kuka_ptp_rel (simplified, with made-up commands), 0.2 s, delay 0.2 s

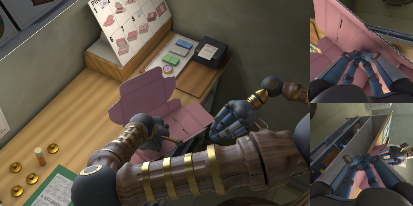R joints -24 -39 19 122 67 -58 -30, 367 -90 834, 37 76 -53, 80 2 60, 0, tips 0 -6 179, 9 3 180, -2 10 181, -11 1 179. L joints 42 76 -129 106 63 -30 42, 556 37 824, 9 -48 -87, -81 48 -34, 0, tips 0 8 179, 9 -2 180, 1 -12 180, -9 -2 180. Torso joints 459. Base. Camera 171 737 1983, 32 -56 -77, -85 -53 4

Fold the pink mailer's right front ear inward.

R: PTP_REL {A1 -0.58, A2 2.11, A3 2.01, A4 -0.97, A5 0.20, A6 -1.85, A7 0.53}
